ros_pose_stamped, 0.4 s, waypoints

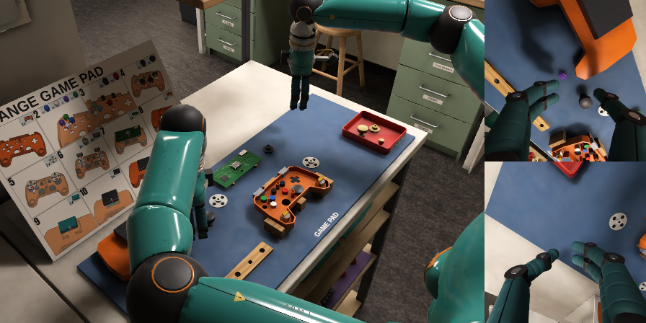R 629 -285 104, 0 0 -100, -61 79 0, 19, tips 0 -19 146, 12 18 147, -12 17 147. L 576 145 63, 0 0 -100, 79 -61 -1, 53, tips 0 53 146, 12 -17 147, -12 -17 146. Base. Camera 147 525 720, 47 -58 -66, -78 -63 0
right_pose: {position: {x: 0.6291, y: -0.2851, z: 0.1041}, orientation: {x: -0.325, y: 0.946, z: 0.000, w: 0.001}}
right_gripper: {position: 0.0191}
right_thumb: {thumb_x: 0.0000, thumb_y: -0.0187, thumb_z: 0.1460}
right_index: {index_x: 0.0115, index_y: 0.0178, index_z: 0.1472}
right_middle: {middle_x: -0.0115, middle_y: 0.0174, middle_z: 0.1466}
left_pose: {position: {x: 0.5762, y: 0.1446, z: 0.0627}, orientation: {x: -0.897, y: -0.442, z: 0.000, w: 0.003}}
left_gripper: {position: 0.0530}
left_thumb: {thumb_x: 0.0000, thumb_y: 0.0530, thumb_z: 0.1459}
left_index: {index_x: 0.0115, index_y: -0.0172, index_z: 0.1468}
left_middle: {middle_x: -0.0115, middle_y: -0.0168, middle_z: 0.1463}
base: {forward: 0.0000, left: 0.0000, turn_left: 0.000}

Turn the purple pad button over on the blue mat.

right_pose: {position: {x: 0.6288, y: -0.2852, z: 0.1021}, orientation: {x: -0.325, y: 0.946, z: 0.000, w: 0.000}}
right_gripper: {position: 0.0197}
right_thumb: {thumb_x: 0.0000, thumb_y: -0.0187, thumb_z: 0.1459}
right_index: {index_x: 0.0115, index_y: 0.0179, index_z: 0.1471}
right_middle: {middle_x: -0.0115, middle_y: 0.0175, middle_z: 0.1465}
left_pose: {position: {x: 0.5802, y: 0.1514, z: 0.0623}, orientation: {x: -0.969, y: -0.248, z: 0.005, w: 0.002}}
left_gripper: {position: 0.0419}
left_thumb: {thumb_x: 0.0000, thumb_y: 0.0395, thumb_z: 0.1458}
left_index: {index_x: 0.0115, index_y: -0.0174, index_z: 0.1467}
left_middle: {middle_x: -0.0115, middle_y: -0.0175, middle_z: 0.1465}
base: {forward: -0.0001, left: -0.0001, turn_left: 0.000}
